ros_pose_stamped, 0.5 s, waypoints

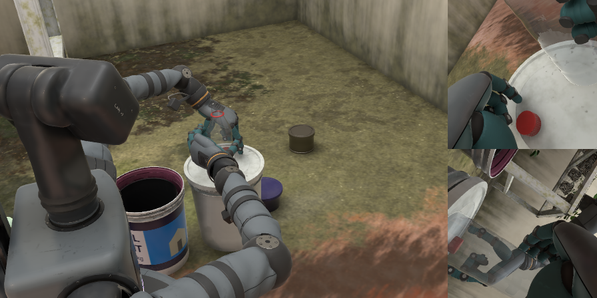R 360 400 338, 62 78 -9, -79 62 -1, 67, tips 15 6 124, 21 88 125, 4 88 125, -13 88 121, -27 88 109. L 398 512 248, 0 0 -100, -82 57 0, 47, tips 15 -5 124, 15 -91 125, 6 -44 74, -10 -40 65, -22 -39 59. Camera 132 -583 927, 20 83 -52, 95 -28 -9
right_pose: {position: {x: 0.3598, y: 0.4003, z: 0.3377}, orientation: {x: -0.326, y: 0.663, z: 0.291, w: 0.607}}
right_gripper: {position: 0.0668}
right_thumb: {thumb_x: 0.0147, thumb_y: 0.0059, thumb_z: 0.1245}
right_index: {index_x: 0.0210, index_y: 0.0878, index_z: 0.1253}
right_middle: {middle_x: 0.0035, middle_y: 0.0877, middle_z: 0.1251}
right_ring: {ring_x: -0.0128, ring_y: 0.0882, ring_z: 0.1211}
right_little: {little_x: -0.0269, little_y: 0.0885, little_z: 0.1094}
left_pose: {position: {x: 0.3978, y: 0.5121, z: 0.2481}, orientation: {x: -0.463, y: 0.886, z: 0.000, w: 0.003}}
left_gripper: {position: 0.0474}
left_thumb: {thumb_x: 0.0151, thumb_y: -0.0050, thumb_z: 0.1241}
left_index: {index_x: 0.0146, index_y: -0.0911, index_z: 0.1253}
left_middle: {middle_x: 0.0062, middle_y: -0.0438, middle_z: 0.0737}
left_ring: {ring_x: -0.0096, ring_y: -0.0403, ring_z: 0.0654}
left_little: {little_x: -0.0216, little_y: -0.0393, little_z: 0.0588}

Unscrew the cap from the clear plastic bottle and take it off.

right_pose: {position: {x: 0.3598, y: 0.4003, z: 0.3376}, orientation: {x: -0.325, y: 0.664, z: 0.292, w: 0.607}}
right_gripper: {position: 0.0802}
right_thumb: {thumb_x: 0.0147, thumb_y: -0.0008, thumb_z: 0.1245}
right_index: {index_x: 0.0210, index_y: 0.0945, index_z: 0.1253}
right_middle: {middle_x: 0.0035, middle_y: 0.0945, middle_z: 0.1251}
right_ring: {ring_x: -0.0128, ring_y: 0.0951, ring_z: 0.1213}
right_little: {little_x: -0.0278, little_y: 0.0956, little_z: 0.1063}
left_pose: {position: {x: 0.3976, y: 0.5121, z: 0.2704}, orientation: {x: -0.463, y: 0.886, z: 0.001, w: 0.002}}
left_gripper: {position: 0.0375}
left_thumb: {thumb_x: 0.0150, thumb_y: -0.0107, thumb_z: 0.1241}
left_index: {index_x: 0.0148, index_y: -0.0849, index_z: 0.1253}
left_middle: {middle_x: 0.0062, middle_y: -0.0438, middle_z: 0.0748}
left_ring: {ring_x: -0.0106, ring_y: -0.0400, ring_z: 0.0658}
left_little: {little_x: -0.0207, little_y: -0.0395, little_z: 0.0601}
